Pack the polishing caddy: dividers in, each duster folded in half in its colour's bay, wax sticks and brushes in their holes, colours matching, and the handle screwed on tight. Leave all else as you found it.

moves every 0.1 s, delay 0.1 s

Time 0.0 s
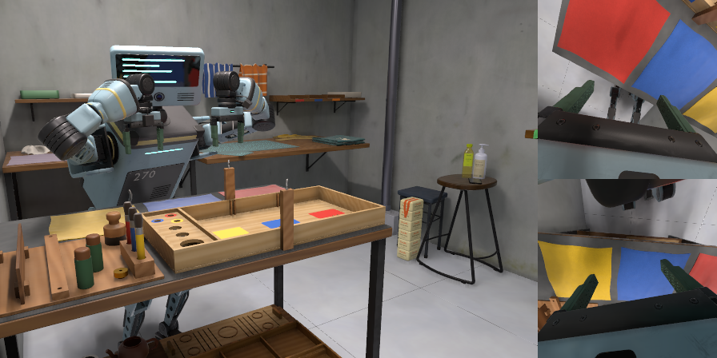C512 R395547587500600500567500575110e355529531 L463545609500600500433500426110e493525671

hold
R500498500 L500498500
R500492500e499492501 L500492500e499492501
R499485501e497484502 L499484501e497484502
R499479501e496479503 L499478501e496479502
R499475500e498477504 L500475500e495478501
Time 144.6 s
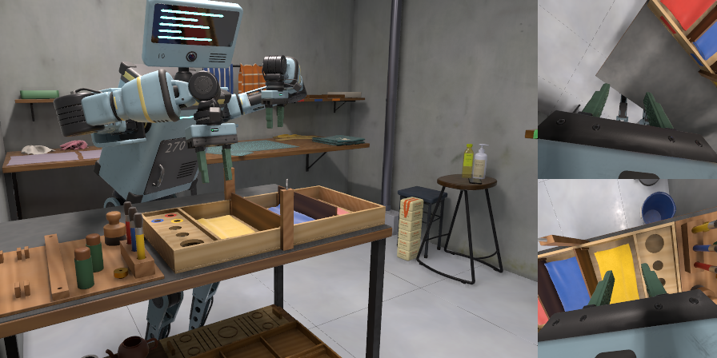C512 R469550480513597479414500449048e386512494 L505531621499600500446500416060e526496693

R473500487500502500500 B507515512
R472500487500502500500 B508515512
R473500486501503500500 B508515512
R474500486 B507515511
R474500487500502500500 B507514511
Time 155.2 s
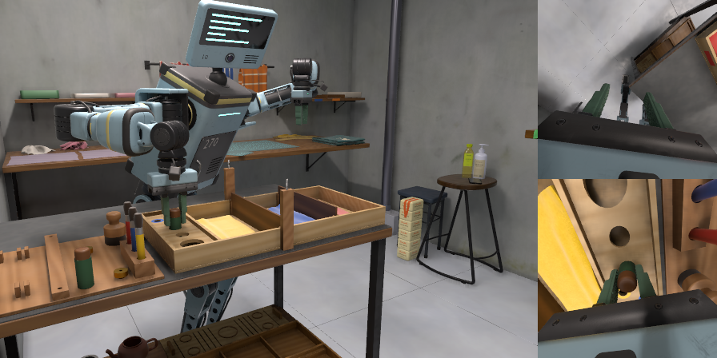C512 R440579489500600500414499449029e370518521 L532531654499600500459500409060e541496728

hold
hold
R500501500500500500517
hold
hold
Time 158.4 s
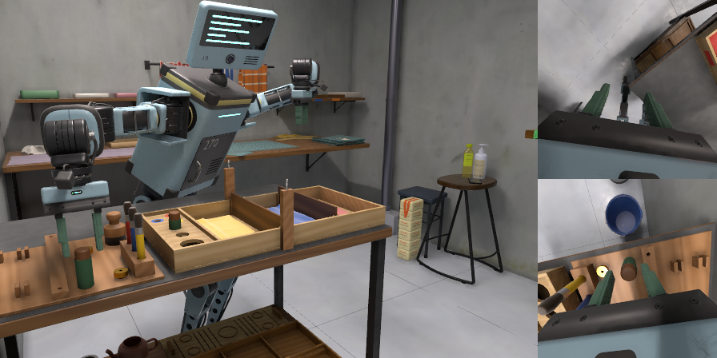C512 R410575430509599486414500448047e386519513 L532531654499600500459500409060e541497728

R500513499
hold
hold
hold
R500500500500500500496
hold
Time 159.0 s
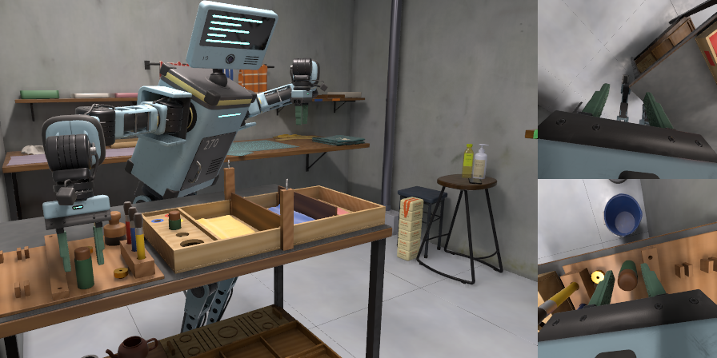C512 R410580430509598485414500449047e387520513 L532531654499600500459500409060e541497728

R500500500500500500496
hold
R500500500500500500496
hold
R500500500500500500496
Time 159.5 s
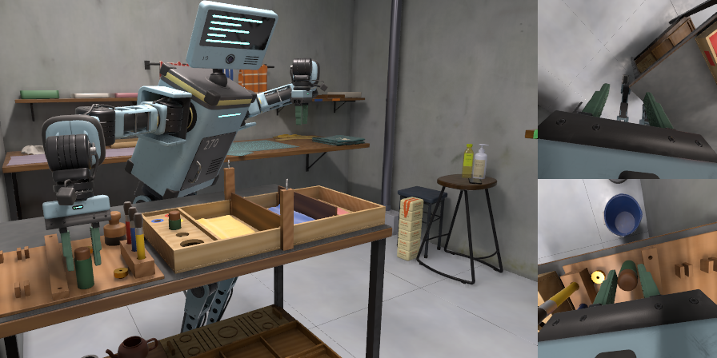C512 R410580430509598485414500449037e387520513 L532531654499600500459500409060e541497728

hold
R500500500500500500496
hold
R500500500500500500496
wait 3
R500490501
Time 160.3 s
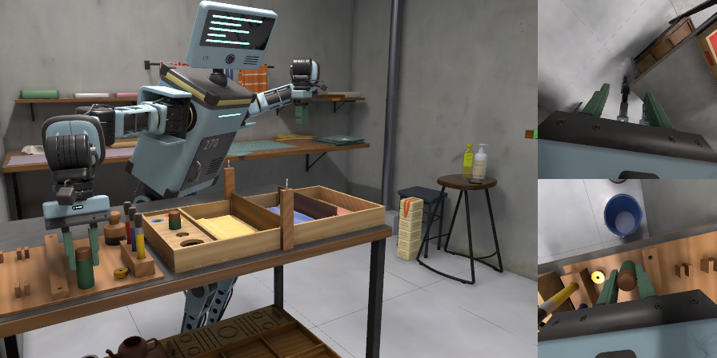C512 R410580430509598485414500449029e387520513 L532531654499600500459500409060e541497728

R501479502
R501467502
R502458502
R503454503
R505454505
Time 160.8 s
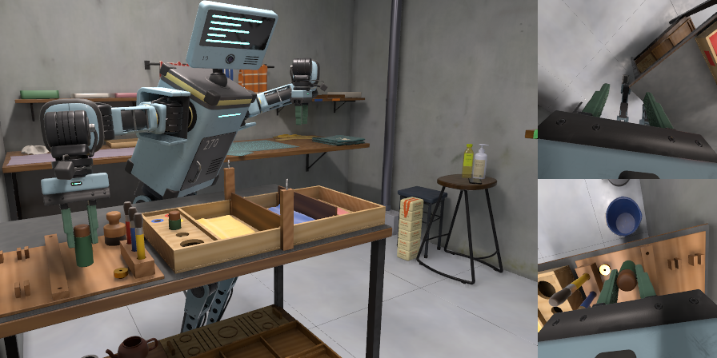C512 R411566431509598485414500449029e385518513 L532531654500600500459500409060e541497728

R508457510
R513461516
R518470523
R524481530
R528491535
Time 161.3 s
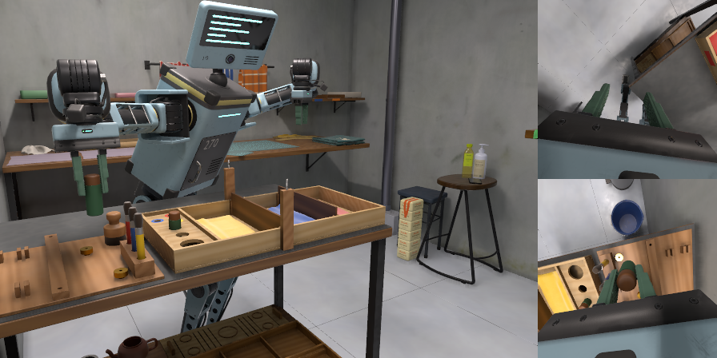C512 R416544438509598484414500449029e384515514 L532531654499600500459500409060e541497728

R529497537e486505506 Le501500500
R530500537
R532500538
R531502538
R531502536
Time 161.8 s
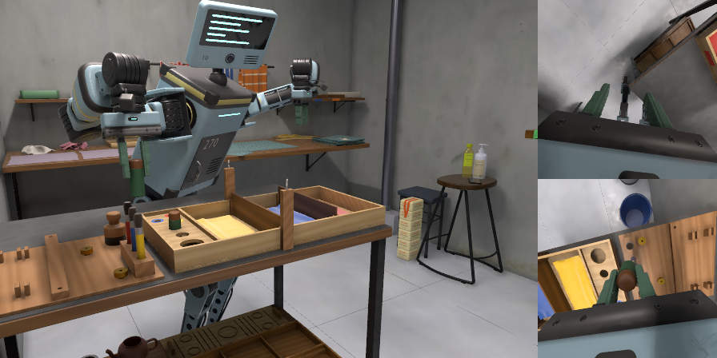C512 R432541457509598484414499449029e377517517 L532531654499600500459500409060e541497728

R530505535
R529511533
R521525524
R513538514
R506546506
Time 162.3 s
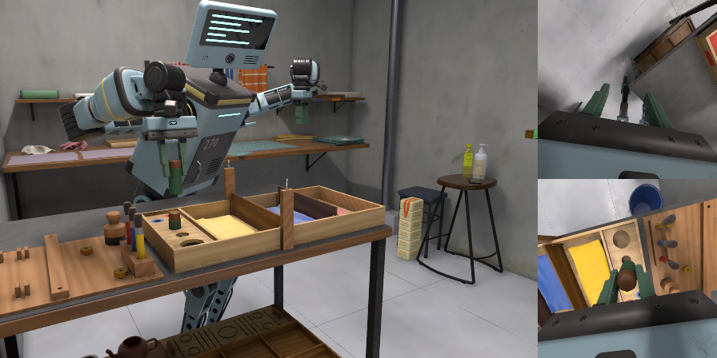C512 R446547475509598484414499449029e376517517 L532531654499600500459500409060e541497728

R503547502e494505503
R501539501
R500526501
R499512500
R499504500
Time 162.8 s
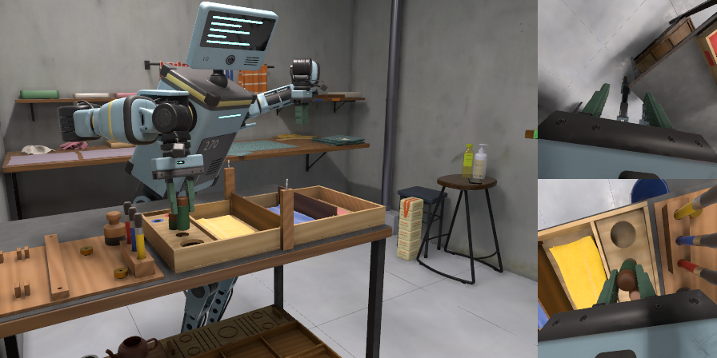C512 R448568477509598485414500449029e374518518 L532531654500600500459500409060e541497728

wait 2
R500500500
R500501499
hold
R499502499
hold
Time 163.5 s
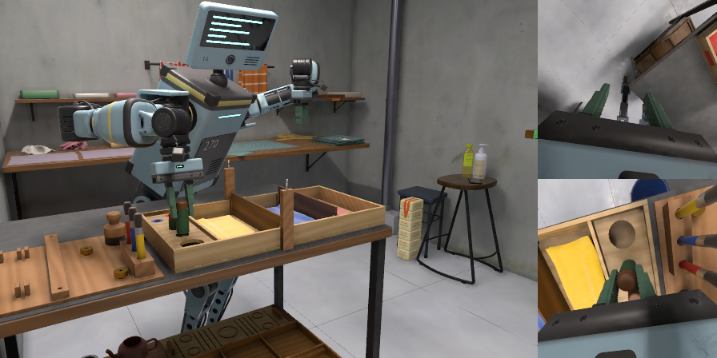C512 R448570477509598485414500449029e374518518 L532531654499600500459500409060e542497728

hold
hold
R499500500
R498501499
R498503500
R499505500
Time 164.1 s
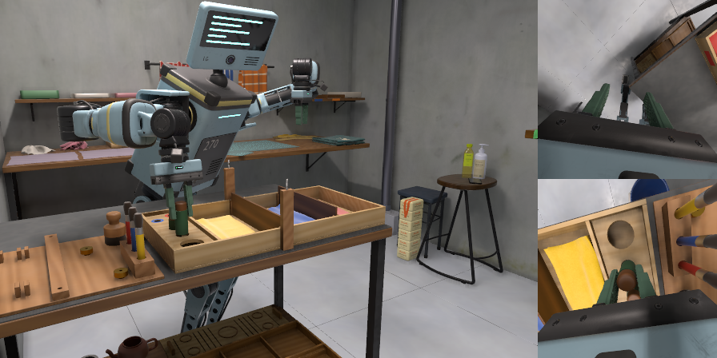C512 R447571476509598485414500449029e373518519 L532531654499600500459500409060e542497728

R500504500
R500503500
R499503500
hold
hold
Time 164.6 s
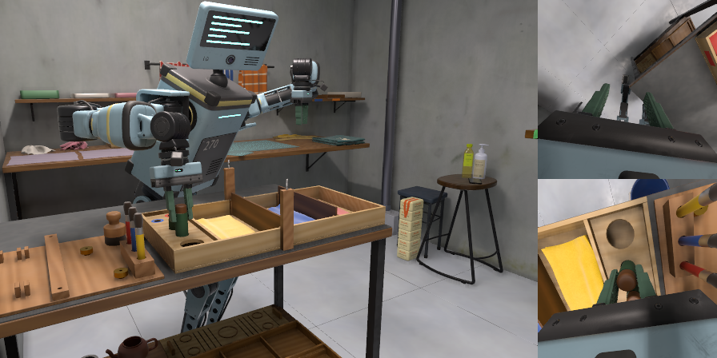C512 R447572476509598485414500449029e373518519 L532531654499600500459500409060e541497728

R500503499
R500505499
R500508499
R499511499
R500512499
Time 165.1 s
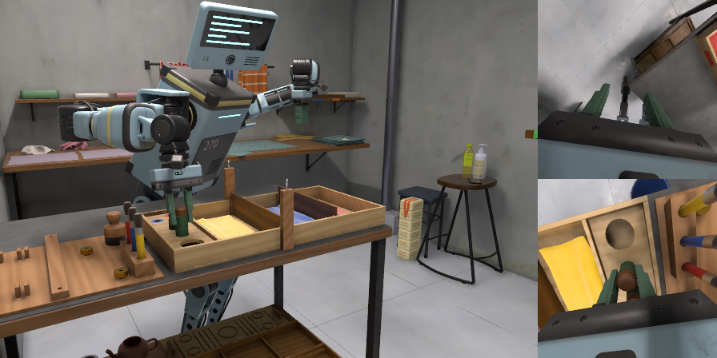C512 R447574476509598485414500449029e373518519 L532531654499600500459500409060e542497728

R500511499
R500509500
R499507500
hold
hold
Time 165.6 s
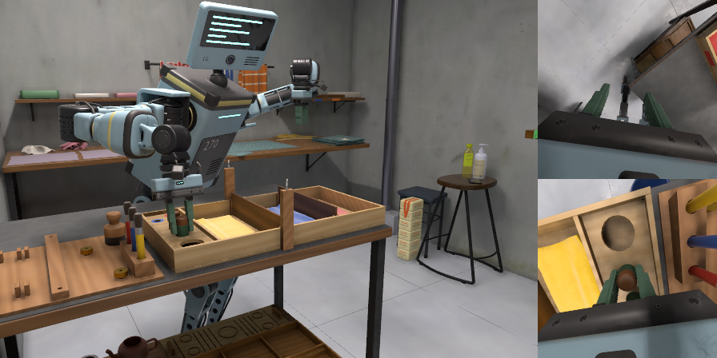C512 R447580476509598485414500449029e374518518 L532531654499600500459500409060e542497728

hold
R500500500500500500515
R500500500500500500513
hold
R500500500
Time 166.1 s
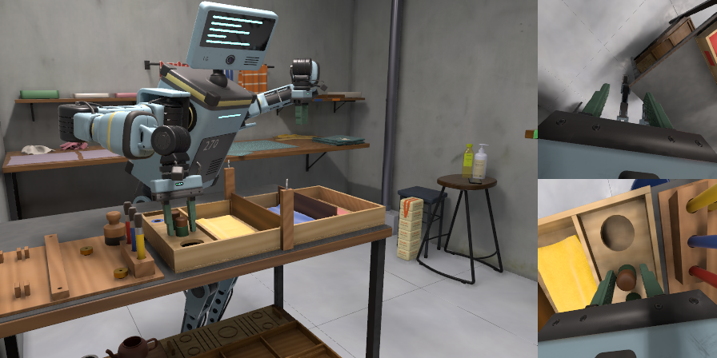C512 R447580476509598485414500449042e373518519 L532531654500600500459500409060e542497728

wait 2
R500490500
R500478500
R500464501
R500455501
R495453499501500501500e502501498
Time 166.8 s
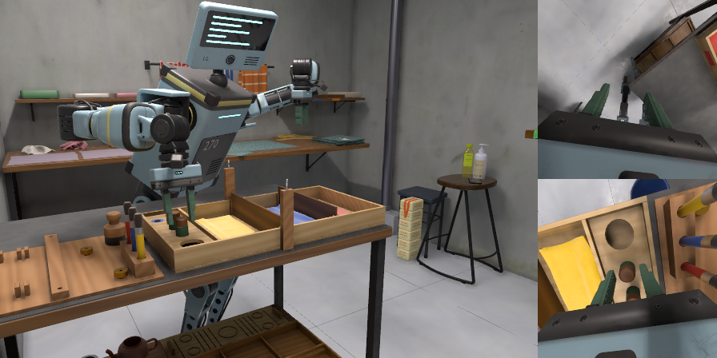C512 R447571476509598485414500449042e373517519 L532531654499600500459500409060e542497728

R487456497502500502497e502502498
R474469492504500503507
R462484487506500504500
R456495485507500505500
R456503486507500504497
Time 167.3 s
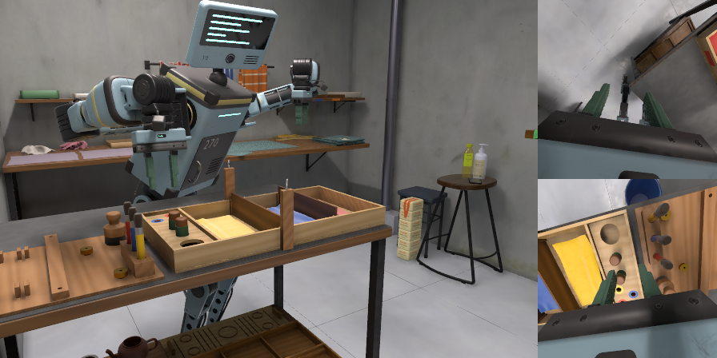C512 R437551473505599490414500449039e372518520 L532531654499600500459500409060e541497728

R464519489506500503507
R473534491504500503500e490504506
R486543495e493505505
R496544499e495503503
R499537501
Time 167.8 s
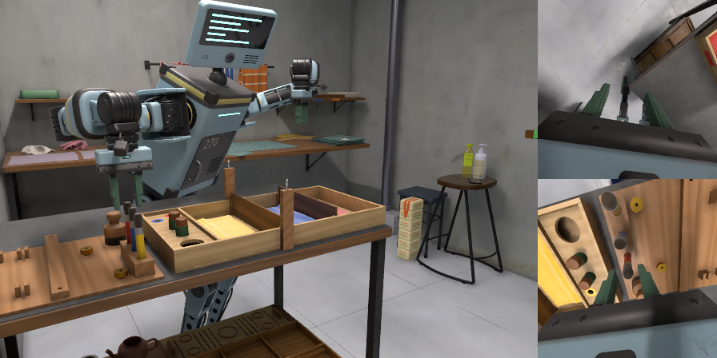C512 R420564467500600500414500449036e367518523 L532531654500600500459500409060e541496728

R500525500
R500513500
hold
R500500500
R500500500
R500500500500500500497
